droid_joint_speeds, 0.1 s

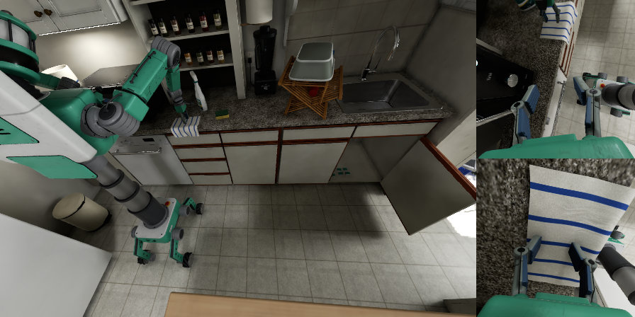R joints 113 20 25 94 -58 -37 134, 527 -270 890, 0 0 -100, -100 -1 0, 50. L joints 113 36 72 137 70 49 -136, 376 47 1104, 32 -49 -81, -91 -41 -10, 60. Torso joints 406. Base. Camera -465 -813 1581, 65 14 -75, 8 -99 -12

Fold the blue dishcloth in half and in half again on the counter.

[-0.05, -0.02, 0.05, -0.12, 0.06, -0.07, -0.06, 0.57, 0.00, 0.00, 0.00, 0.00, 0.00, 0.00, -0.01, 0.48, 0.000, 0.000, 0.000, 0.00]
